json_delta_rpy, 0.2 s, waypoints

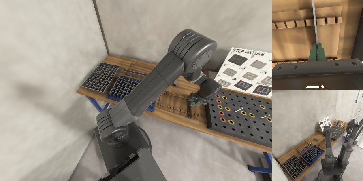R -60 -575 22, 0 0 -100, -76 -65 0, 2. Base. Head -32 54. Camera -109 -42 659, 50 -30 -81, -52 -85 0

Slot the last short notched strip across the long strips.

{"arm": {"position": {"x": 0.1, "y": 0.4, "z": 1.7}, "grip": 0.00}, "base": {"forward": 0.1, "left": 0.1, "turn_left": 0.0}}
